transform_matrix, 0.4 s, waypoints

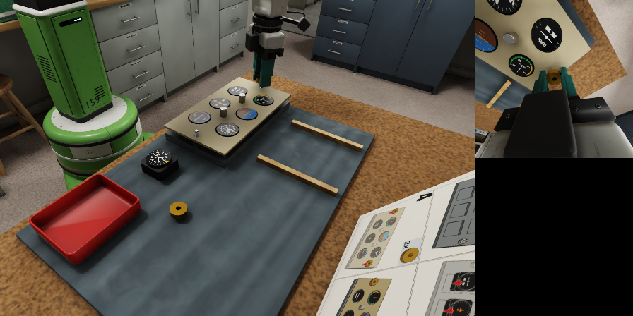R 748 -17 73, 0 -1 -100, -79 62 -1, 28. Camera 1037 -670 421, -35 66 -66, 87 50 4
matrix: -0.617 -0.787 -0.001 0.748 -0.787 0.617 -0.009 -0.017 0.008 -0.005 -1.000 0.073; gripper: 0.028

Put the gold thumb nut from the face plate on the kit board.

matrix: -0.618 -0.787 -0.001 0.749 -0.787 0.618 -0.010 -0.017 0.008 -0.006 -1.000 0.076; gripper: 0.018
